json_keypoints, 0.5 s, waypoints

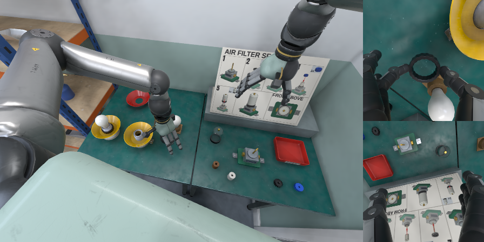R 557 -90 1113, 0 0 -100, 0 100 0, 126, tips 0 -75 145, 23 74 147, 0 74 147, -23 74 147. L 405 221 866, 0 0 -100, 53 85 0, 51, tips 0 37 145, 23 -78 145, 0 -32 146, -23 -84 143. Base. Camera 122 28 1480, 53 21 -82, 37 -93 0
{"right": {"points": [556.8, -89.3, 1232.6, 556.5, -162.7, 1112.8, 556.6, -16.6, 1112.4], "thumb": [0.0, -75.3, 145.1], "index": [23.0, 73.7, 146.7], "middle": [0.0, 73.7, 146.7], "ring": [-23.0, 73.7, 146.7]}, "left": {"points": [405.5, 221.0, 986.0, 423.9, 250.7, 865.8, 386.5, 190.5, 866.1], "thumb": [0.0, 37.0, 144.6], "index": [23.0, -77.6, 144.6], "middle": [0.0, -31.6, 146.4], "ring": [-23.0, -83.8, 143.2]}, "base": [0.0, 0.0, 0.000]}

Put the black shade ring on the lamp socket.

{"right": {"points": [556.8, -89.4, 1232.9, 556.4, -162.8, 1113.1, 556.4, -16.7, 1112.7], "index": [23.0, 73.6, 146.8], "middle": [0.0, 73.6, 146.8], "ring": [-23.0, 73.6, 146.8]}, "left": {"points": [403.2, 229.3, 1012.0, 410.4, 256.2, 891.9, 395.2, 202.0, 892.1], "thumb": [0.0, 27.1, 142.9], "index": [23.0, -77.7, 144.5], "middle": [0.0, -17.6, 143.4], "ring": [-23.0, -88.5, 139.3]}, "base": [0.1, 0.0, 0.000]}
